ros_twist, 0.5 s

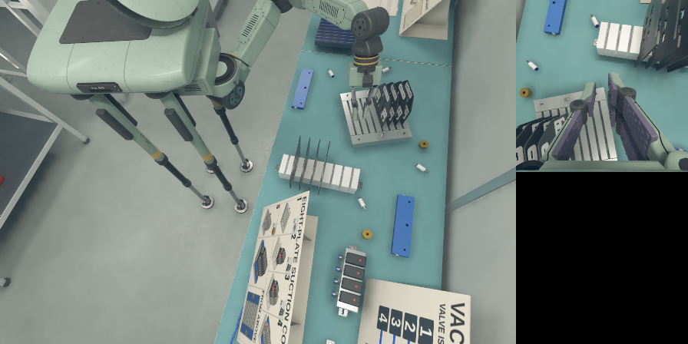R 680 -114 205, 6 -47 -88, -100 3 -8, 16. Base. Camera 501 -627 947, -15 37 -91, 99 8 -13

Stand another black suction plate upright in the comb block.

twist: {linear: {x: -0.097, y: -0.138, z: -0.016}, angular: {x: 0.70, y: -0.01, z: -0.12}}
gripper: {position: 0.016}
cmd_vel: {linear: {x: 0.000, y: 0.000}, angular: {z: 0.000}}
